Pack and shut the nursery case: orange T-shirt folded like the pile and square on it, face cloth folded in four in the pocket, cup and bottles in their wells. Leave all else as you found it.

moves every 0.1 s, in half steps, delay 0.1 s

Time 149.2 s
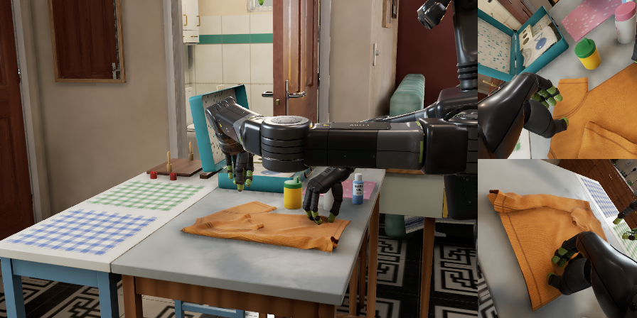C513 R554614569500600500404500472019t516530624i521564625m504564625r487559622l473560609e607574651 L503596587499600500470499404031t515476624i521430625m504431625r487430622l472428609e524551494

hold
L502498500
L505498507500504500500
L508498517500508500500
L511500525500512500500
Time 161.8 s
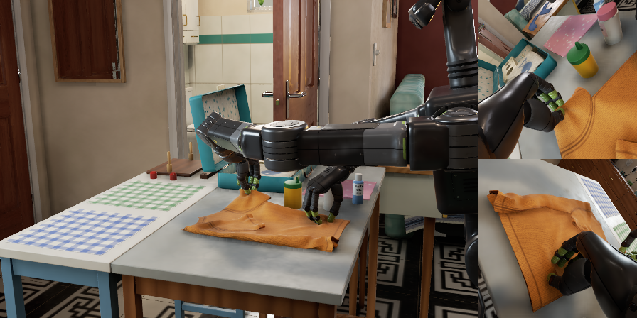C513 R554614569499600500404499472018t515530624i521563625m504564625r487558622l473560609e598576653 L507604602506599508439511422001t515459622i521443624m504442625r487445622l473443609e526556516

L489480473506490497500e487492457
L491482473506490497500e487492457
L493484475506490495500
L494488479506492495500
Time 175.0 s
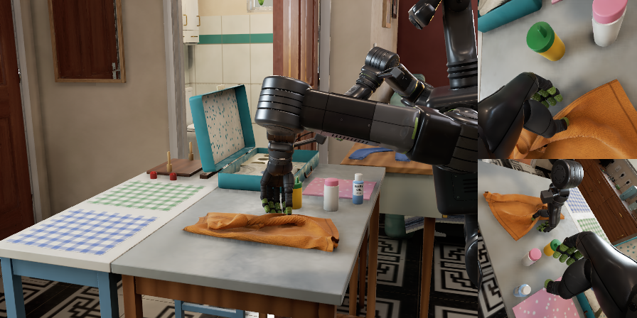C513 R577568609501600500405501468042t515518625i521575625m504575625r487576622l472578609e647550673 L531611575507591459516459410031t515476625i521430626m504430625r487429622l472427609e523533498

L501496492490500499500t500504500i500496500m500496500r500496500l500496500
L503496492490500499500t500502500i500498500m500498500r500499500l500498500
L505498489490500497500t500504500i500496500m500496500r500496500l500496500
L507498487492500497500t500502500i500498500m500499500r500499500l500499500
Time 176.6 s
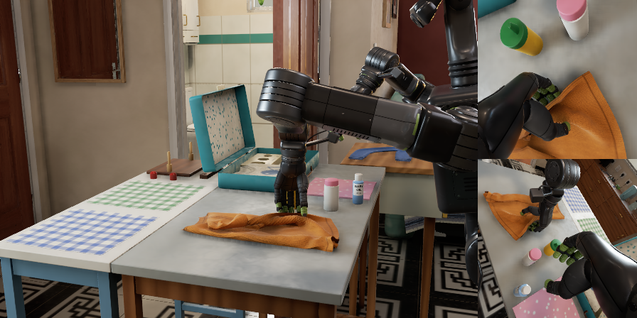C513 R577568609501600500405501468042t515518625i521575625m504575625r487576622l472578609e647549673 L540610568507586449512448415047t515484625i521423626m504422625r487422622l472420610e524530500

R502496496 L510496503500504500500
hold
hold
hold
L506500497
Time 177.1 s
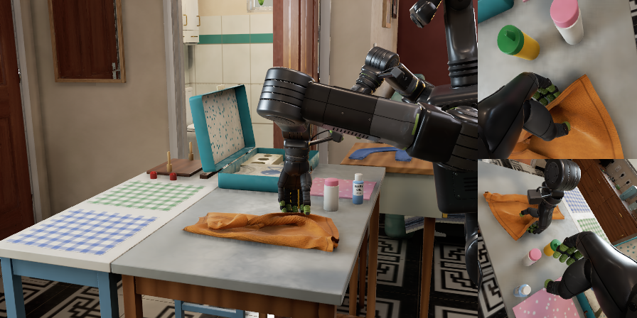C513 R577568609501600500405501468042t515518625i521575625m504575625r487576622l472578609e647549672 L541610568506585448510448415047t515484625i521423626m504422625r487422622l472420610e524530500

L509500495t500499500m500501500r500501500l500501500
L514500496502502500500
L516500496502504502500i500501500
L516500498r500501500
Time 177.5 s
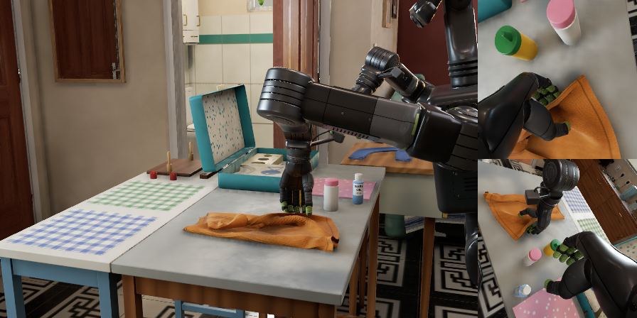C513 R577568609501600500405501468042t515518625i521575625m504575625r487576622l472578609e647549673 L543610568506586449509449415046t515483625i521423626m504423625r487422622l472420610e524530500

L518502498500502500500t500499500r500502500l500502500
L518500498500502500500m500501500r500501500l500501500
L518500498500504500500i500501500m500501500r500502500l500501500
L518498498500504500500t500495499i500503499r500506500l500506500
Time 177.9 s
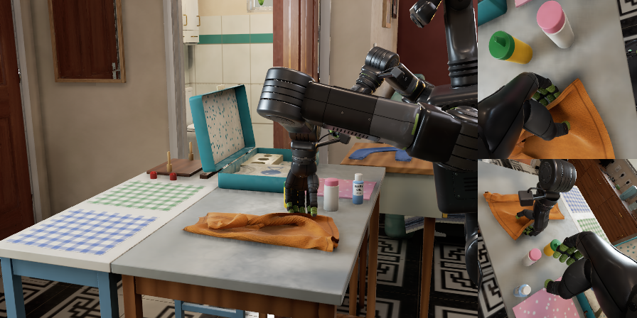C513 R577568609501600500405501468042t515518625i521575625m504575625r487576622l472578609e647549673 L546611568504586449508449415044t515483625i521424626m504423625r487424622l472422610e524530502

L518500500500504500500t500499500i500501500r500502500l500502500
L518500500t500495500i500503500m500501500r500505500l501505500
L516500498500502500500t500500501i500500501m500502500r500498500l501498500
L514498498500502500500t500497500i500502500r500503500l500503500
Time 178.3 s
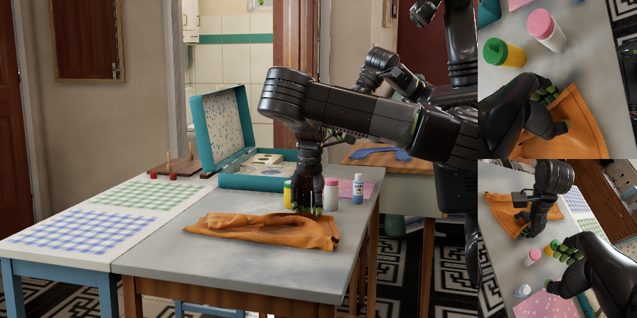C513 R577568609501600500405501468042t515518625i521575625m504575625r487576622l472578609e647549673 L550611568503586449506449414039t515479624i521426626m504424625r487428622l472426610e524530503

L510498499500504500500t500502500i500499500r500497500l500497500
hold
Lt500502500i500499500
L502498498
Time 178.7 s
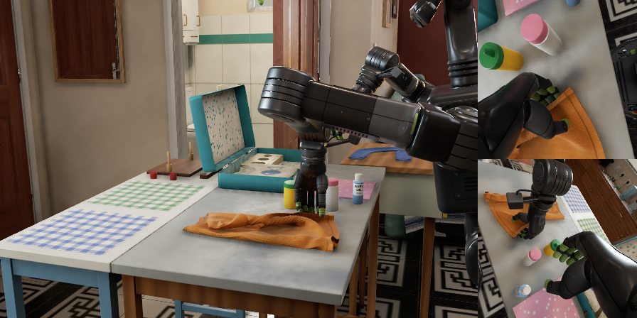C513 R577568609501600500405501468042t515518625i521575625m504575625r487576622l472578609e647549672 L551611569502586448505448414040t515481625i521426626m504426625r487426622l472423610e525530504

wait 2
L502500498502500500500t500498500i500502500m500502500r500502500
L500500498504502500500t500496500i500503500m500501500r500506500l500506500
L500500498506502499500t501491498i500505499m500502499r500506500l500507500
L500498498506502499500t501491498i500505499m500502499r500506500l500507500e499494492
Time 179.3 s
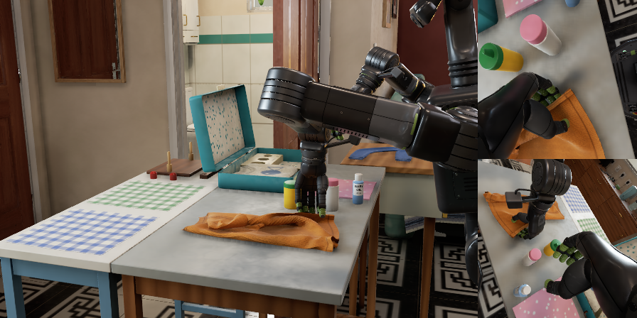C513 R577568609501600500405501468042t515518625i521575625m504575625r487576622l472578609e647549672 L551612569502587450504450413034t515477624i521429625m504427625r487430622l472428610e524530503

L500498498506502501500t501490498i500505499m500503500
L500498498506502501500t499503501i500500501m500501501l500502500
L500496500508502501500t499501502i500503501m500503501r500503500l500503500
L500496498510502499500t499501501m500507500r500505500l500506500
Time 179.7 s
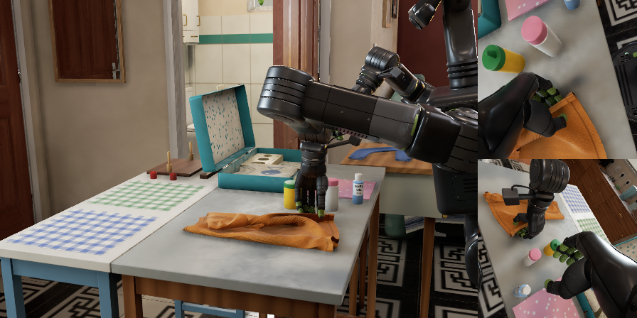C513 R577568609501600500405500468042t515518625i521575625m504575625r487576622l472578609e647550673 L551612569501589454503454411027t515473624i521432626m504430625r487434622l472432610e524529501

L500496498510502501500t500497501i500506500m500505500r500505500
L500496498510502501500t500495500i500506500m500505500r500505500l500506500
L500496500510504501500i500506500m500505500r500504500
L500498500512502499500t500495500i500506500m500505500r500504500l500504500
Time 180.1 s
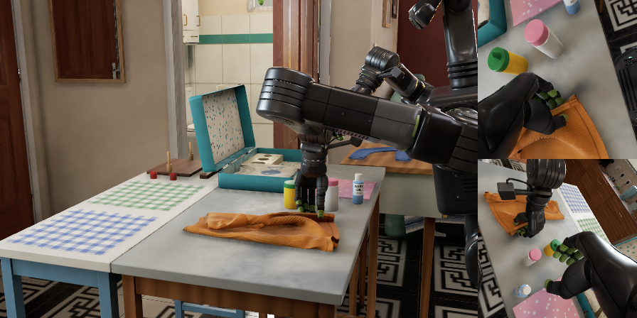C513 R577568609501600500405501468042t515518625i521575625m504575625r487576622l472578609e647550673 L551611569500592460501460408017t515469625i521438626m504436625r487439622l472438610e524529498

L502498498512502499500t500495500m500505500
L502496498510502501500t500495500i500504500m500505500r500503500l500502500
L502496500508500501500t500498499i500503499m500501499r500505500l500504500
L502496500506500499500t500494498i500506498m500502499r500506500l500506500
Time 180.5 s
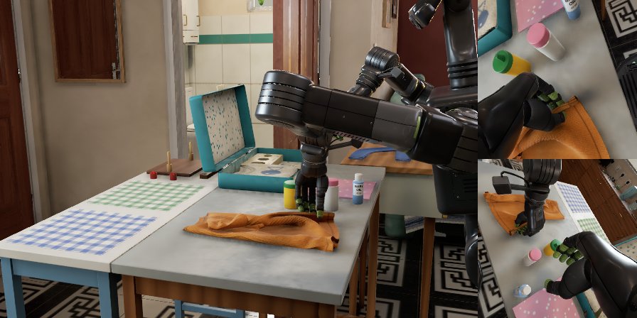C513 R577568609501600500405501468042t515518625i521575625m504575625r487576622l472578609e647550673 L551611570499595467500467405005t515463624i521444626m504442625r487444622l472442610e523531494

L502498498504500500500t501490497i500507498m500503499r500506500
L500498498t501489497i500506498
L500498498502500500500
L500498498502500500500i499506498l500501500
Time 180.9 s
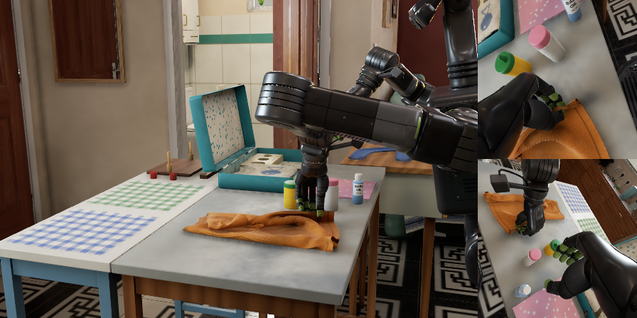C513 R577568609501600500405501468042t515518625i521575625m504575625r487576622l472578609e647550673 L551611570500595469500469405000t515460623i522446625m504444625r487450622l472447610e523531493

Li499507498
Lm500502499
Lt501491497r500501500
Ll501501500
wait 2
L502492498502502500500
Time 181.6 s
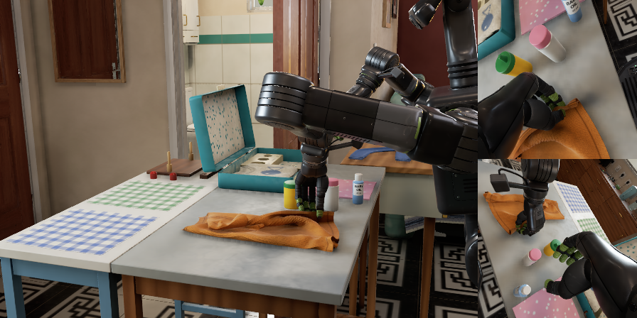C513 R577568609501600500405501468042t515518625i521575625m504575625r487576622l472578609e647550673 L551611570500595470500470405000t515460624i521446626m504445624r487451622l473449610e523531493

L504486496504502500500
L505482491506504501500
L507482487508504501500
L507482487510506501500
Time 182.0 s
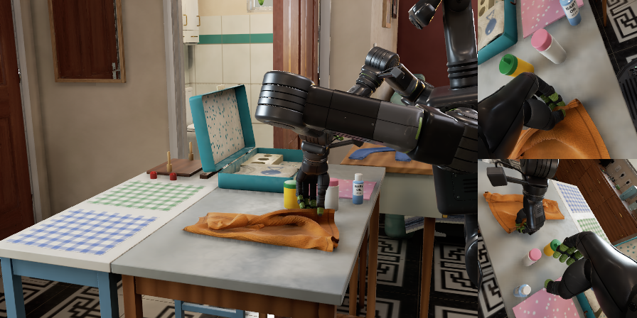C513 R577568609501600500405501468042t515518625i521575625m504575625r487576622l472578609e647550673 L551608569499596473498473404000t515460624i521446626m504445624r487451622l473449610e523530490

L505480489510506499500
L507480489512508499500
L509480487514508498500
L506482481516510498500
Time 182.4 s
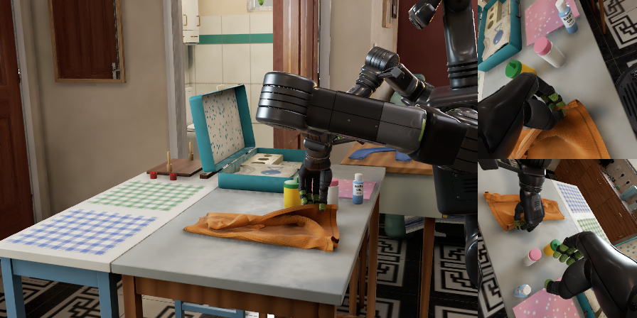C513 R577568609501600500405501468042t515518625i521575625m504575625r487576622l472578609e647550673 L553605568498598482493481402000t515460624i521446626m504445624r487451622l473449610e523531483

L505484477518512498500
L507484473522514497500e507510437
L507484471524514497500
L506486467526514495500
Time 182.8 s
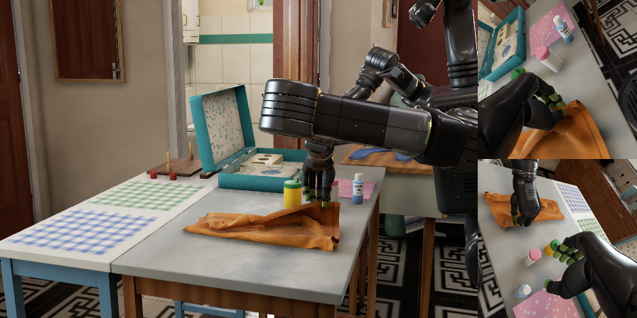C513 R577568609501600500405500468042t515518625i521575625m504575625r487576622l472578609e647549672 L554602564498600496483496401000t515460624i521446626m504445624r487451622l473449610e524533470

L504494467524512495500
L500498468524512495500
L499502470523512493500
L499508472521512494500
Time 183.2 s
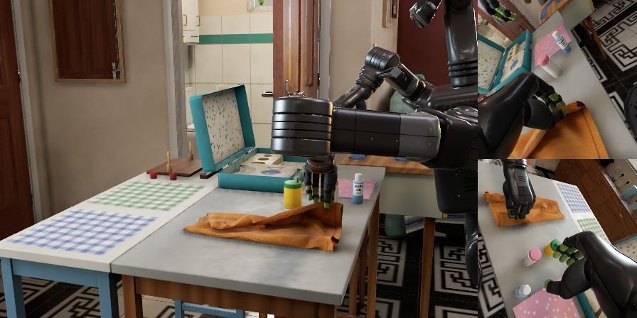C513 R577568609501600500405501468042t515518625i521575625m504575625r487576622l472578609e647549673 L554601558503599513475513404000t515460624i521446626m504445624r487451622l473449610e527540455

L499510472519512494500i499508497
L499512474517510494500
L495512476515508494500
L496510478514506496500
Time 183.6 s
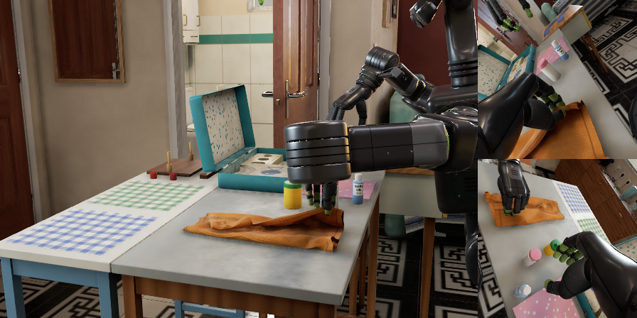C513 R577568609501600500405501468042t515518625i521575625m504575625r487576622l472578609e647549673 L554604554508597525469526408000t515460624i521446626m504445624r487451622l473449610e532547445

L496508480512504497500
L498508484510504497500
L497510488508504497500
L497508490508504497500
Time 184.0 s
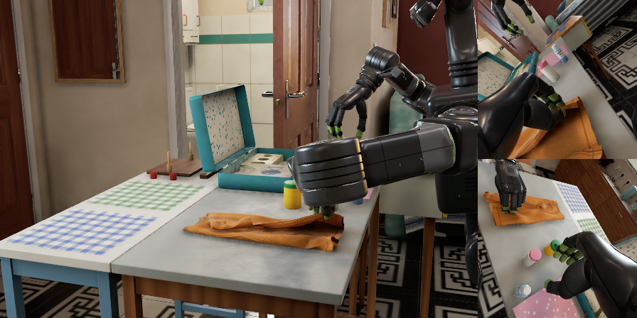C513 R577568609501600500405501468042t515518625i521575625m504575625r487576622l472578609e647549672 L553606551511594532467534412000t515460624i521446626m504445624r487451622l473449610e536552439

L499508492506502497500
L499506494504500498500
L499506494504500500500
hold
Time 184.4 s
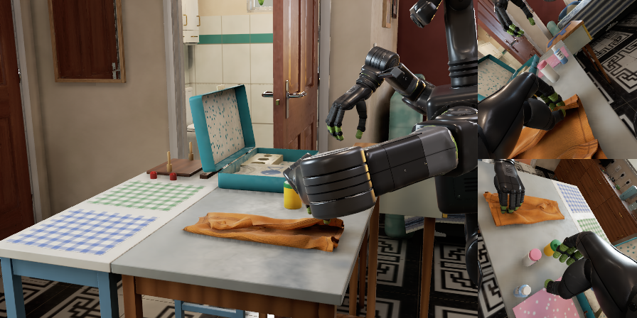C513 R577568609501600500405501468042t515518625i521575625m504575625r487576622l472578609e647549673 L552607550512593535467537413000t515460624i521446626m504445624r487451622l473449610e537555437

hold
hold
L502504498
L500508496498502500500
L497510494496502500500
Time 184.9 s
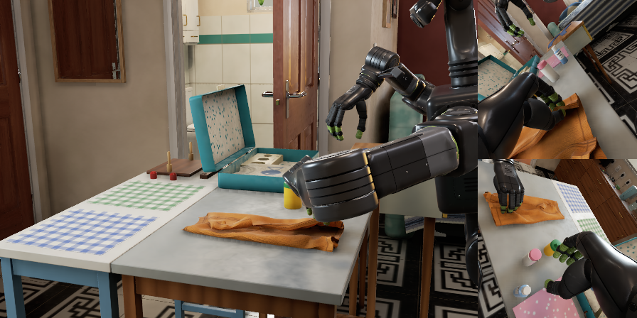C513 R577568609501600500405501468042t515518625i521575625m504575625r487576622l472578609e647549673 L552608549512593535467537413000t515460624i521446626m504445624r487451622l473449610e538556437

L497508494494500503500m500501500
L497504492492500503500t501494498i500505498r500498500l500498500
L499500492490500503500t500500499i500500499m500498501r500494500l499494500
L499496494487498506500t500506501i500495500m500495501r500489500l500491500e489472511
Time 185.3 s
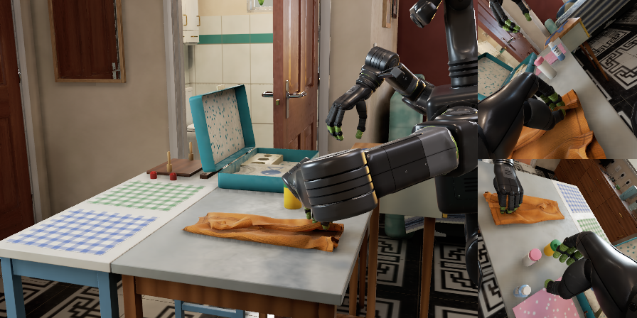C513 R577568609501600500405501468042t515518625i521575625m504575625r487576622l472578609e647549673 L552610548512594532466534412000t515460624i521446626m504445624r487451622l473448610e537555437

L501496494483498508500t500505501i500496500m500496501r500492500l501494500
L499496494483496506500t500510501i500491500m500493500r500491500l501493499
L499496494487496506500t500504500i500497500m500498500r500497500l500496500
L499496494488496503500t500507500i500493500m500493500r500493500l499491500
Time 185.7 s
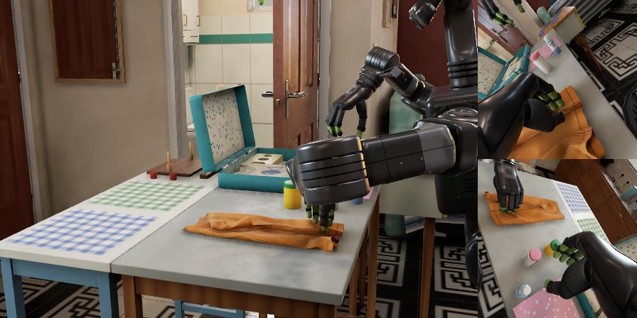C513 R577568609501600500405501468042t515518625i521575625m504575625r487576622l472578609e647550673 L551610546507598521467522408013t515467624i521439625m504439625r487439622l473439609e535549440

L499494494490496503500t500502500i500498500m500498500r500498500l499496500
L497492492492496503500t500507500i500493500m500493500r500493500l500492500
L497492492492496503500t500502500i500498500m500498500r500498500l500498500
L499486490492492503500t500507500i500493500m500493500r500493500l500493500
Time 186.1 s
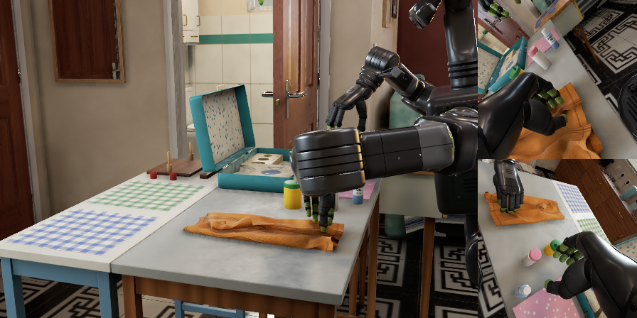C513 R577568609501600500405501468042t515518625i521575625m504575625r487576622l472578609e647550673 L550609545504599515469515406024t515472624i521434625m504434625r487433622l472431609e535547441

L501480488492490503500t500502500i500498500m500498500r500498500l500498500
L503474488492488503500t500505500i500495500m500495500r500495500l500495500
L503470490490486503500t500502500i500498500m500498500r500498500l500498500
L499468494492482501500t500506500i500495500m500494500r500494500l500495500
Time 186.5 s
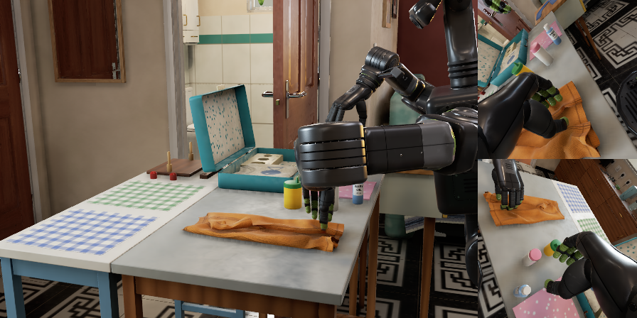C513 R577568609501600500405501468042t515518625i521575625m504575625r487576622l472578609e647550673 L550605542502600509476509403032t515477624i521429625m504429625r487429622l472427609e536543440

L494466501492476501500t500502500i500498500m500498500r500498500l500498500e501470506
L489464509492468501500t500507500i500493500m500493500r500493500l500493500e495466511
L484460516492464501500t500502500i500498500m500498500r500498500l500498500e491464523
L480462518494462501500t500507500i500493500m500493500r500493500l500493500e489468527
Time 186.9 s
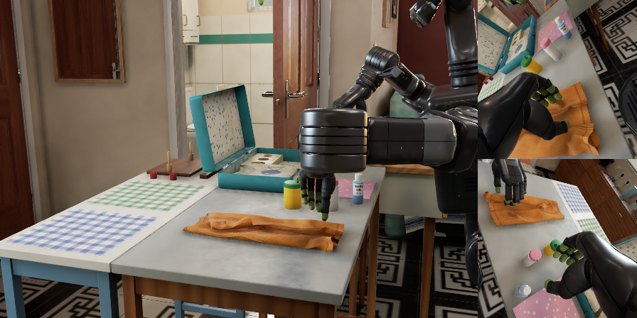C513 R577568609501600500405501468042t515518625i521575625m504575625r487576622l472578609e647549672 L549598543500600503494503400043t515482624i521424625m504424625r487423622l472421610e535537442

L478462521494460501500t500502500i500499500m500499500r500499500l500499500
L480468520496460500500t500507500i500493500m500494500r500494500l500493500
L480472520498464500500t500502500i500499500m500499500r500499500l500499500
L484478518500468500500t500507500i500493500m500493500r500493500l500494499
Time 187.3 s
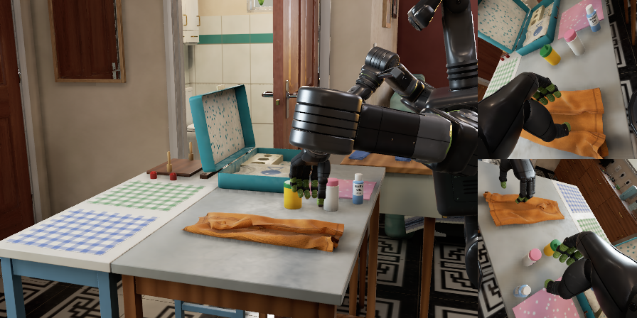C513 R577568609501600500405500468042t515518625i521575625m504575625r487576622l472578609e646550673 L544592547499600500521500402053t515487624i521419626m504419625r487419622l472416610e533531448

L484480516500468500500t500502500i500499500m500498500r500498500l501499499
L484484518500470500500t500507500i500493500m500493500r500493500l501496500
L484488518500472500500t500502500i500498500m500498500r500498500l500498500
L484492520500472500500t500507500i500493500m500493500r500493500l500494499
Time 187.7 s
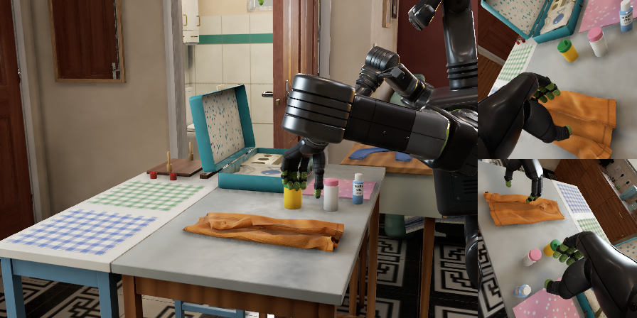C513 R577568609501600500405501468042t515518625i521575625m504575625r487576622l472578609e646550673 L541588551500600500542500409063t515492624i521414626m504414625r487413622l473412609e531528454

L488494517500474500500t500509500i500491500m500491500r500491500l500492497
L491496511500484502500l500493497
L498498502l500494498
hold
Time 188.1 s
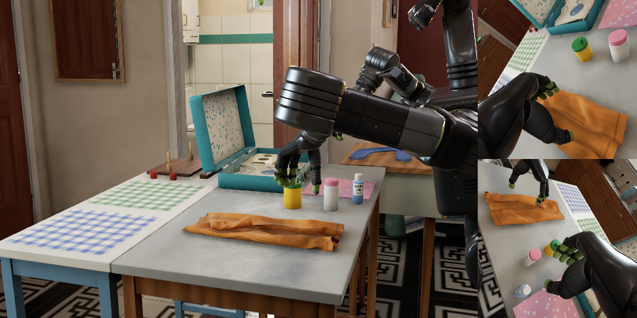C513 R577568609501600500405501468042t515518625i521575625m504575625r487576622l472578609e646550673 L538587554500600499554500416081t515501624i521405626m504405625r487404622l473405607e529527458

Ll500499500
Ll500499500
hold
hold
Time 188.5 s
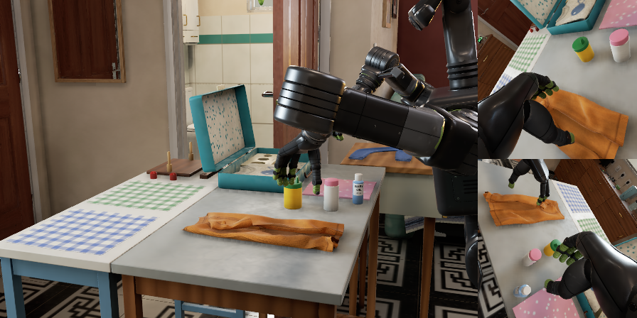C513 R577568609501600500405501468042t515518625i521575625m504575625r487576622l472578609e646550673 L538588554499600499554500416083t514502624i521404626m504404625r487404622l473403606e529527458

B493505501
B482514502
L503496494502500500500 B470525504
B460533505
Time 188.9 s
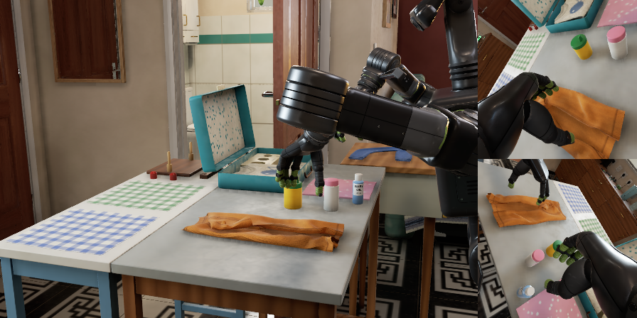C513 R579569605501600499405501467042t515518625i521575625m504575625r487576622l472578609e648550670 L541588550500600499554499416083t514502624i521404626m504404625r487404622l473403606e531527455

R505494487502500500500 B455536506
B454537506
B458534506
B466527505
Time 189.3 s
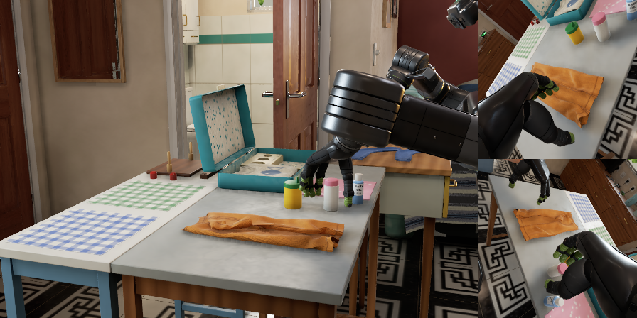C513 R591568579501600500406501466042t515518625i521575625m504575625r487576622l472578609e659550645 L554587523499600500556501417083t514502624i521404626m504404625r487404622l473404606e546527428

B477518503
B490508501
hold
R495502509 L497502506
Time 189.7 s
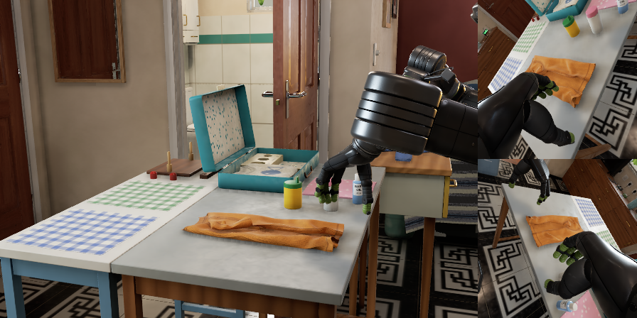C513 R595568572501600500406501465042t515518625i521575625m504575625r487576622l472578609e662550639 L557587516499600500557501418083t514502624i521404626m504404625r487404622l473404606e551527421

hold
hold
hold
hold
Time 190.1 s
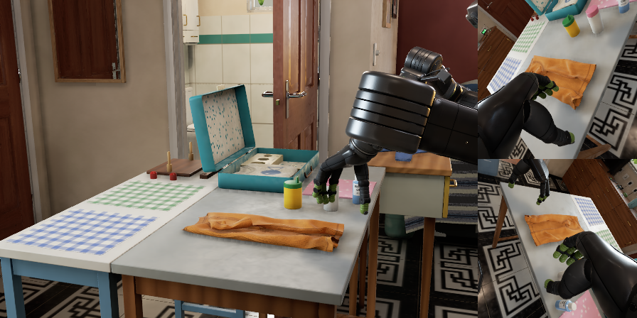C513 R594568573501600500406501465042t515518625i521575625m504575625r487576622l472578609e662550639 L557588517500600500557500418083t514502624i521404626m504404625r487404622l473404606e551527421

hold
hold
R502492498 L502492500e496512498
R504476498500500502500e492498497 L504476498500500502500e494528497
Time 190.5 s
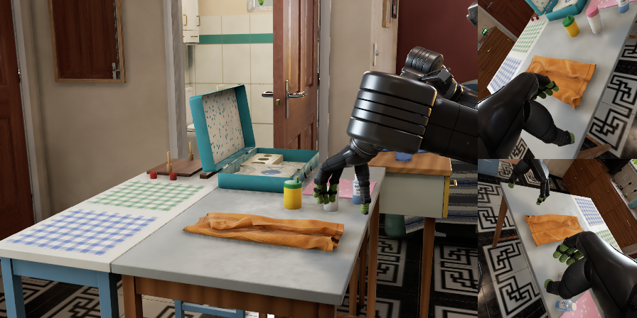C513 R594568573501600500406501465042t515518625i521575625m504575625r487576622l472578609e662550639 L557588517500600500557500418083t514502624i521404626m504404625r487404622l473404606e551527421

R506458497e483496494 L504458498e495536494
R504446496e479488492 L502444498e500530496
R502442498e483476490 L502442498e504518500
R500446498e487472489 L502448498e506510501
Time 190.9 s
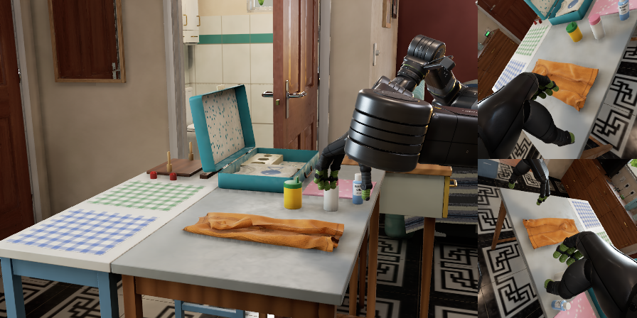C513 R595558573500600500406500465042t515518625i521575625m504575625r487576622l472578609e658548637 L557577517499600500557501418083t514502624i521404626m504404625r487404622l473404606e550533420

R500452500e491472489 L500454498e506510503
R500462498e493476491 L500464500e507516505
R498478498e501484492 L498480500500500498500e509526507
R498492500500500498500e499496494 Le505528506
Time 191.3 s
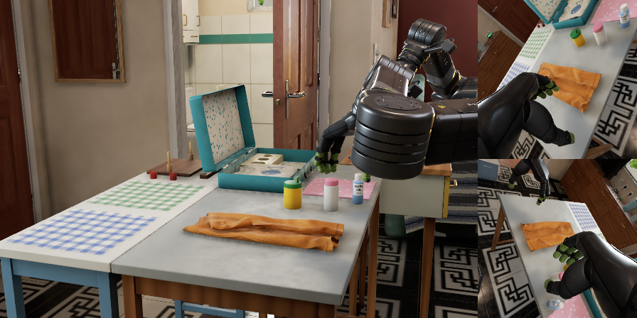C513 R595550573500600500406500465042t515518625i521575625m504575625r487576622l472578609e657543635 L557570517499600500557500418083t514502624i521404626m504404625r487404622l473404606e552536421

R500500500 L500500498
hold
hold
hold
